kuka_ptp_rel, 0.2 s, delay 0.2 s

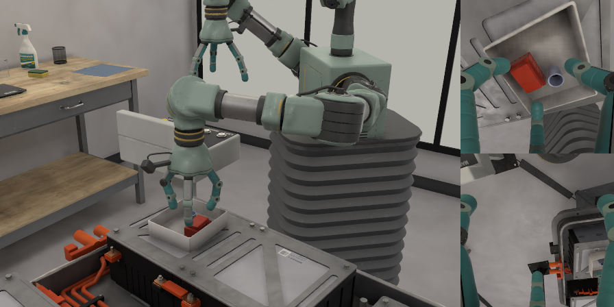R joints 128 12 -88 93 -93 120 133, 383 9 357, 0 0 -100, 0 100 0, 142, tips 0 -82 147, 71 41 147, -71 41 147. L joints 114 61 -108 89 -117 113 -51, 497 431 174, 1 0 -100, 77 -64 1, 73, tips 0 44 146, 38 -22 147, -38 -22 147. Torso joints 397. Camera 566 1371 681, -15 -91 -38, -99 16 0

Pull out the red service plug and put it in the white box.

L: PTP_REL {A1 2.08, A2 -0.48, A3 -0.51, A4 -0.83, A5 -0.22, A6 2.22, A7 -1.62}
L: GRIP(85.1)
L: SET_thumb({thumb_x 0.0, thumb_y 3.8, thumb_z 0.0})
L: SET_index({index_x 2.5, index_y -1.7, index_z 0.0})
L: SET_middle({middle_x -2.9, middle_y -2.0, middle_z 0.0})
